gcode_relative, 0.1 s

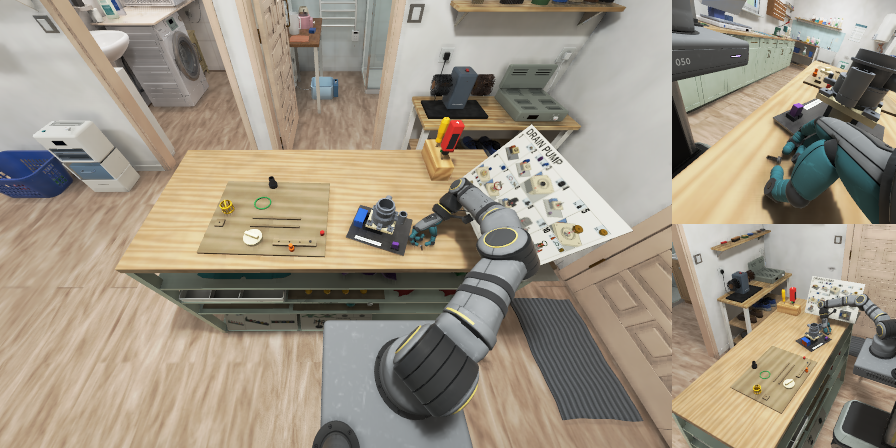R 430 -128 1, -50 0 -87, 1 100 0, 10, tips 15 24 91, 15 56 92, 6 36 62. Base. Head 0 53. Camera 14 158 676, 60 0 -80, 0 -100 0

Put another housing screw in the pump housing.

G91 G1 X0.0 Y0.0 Z0.0 A0.0 B0.0 C0.0 S10.0
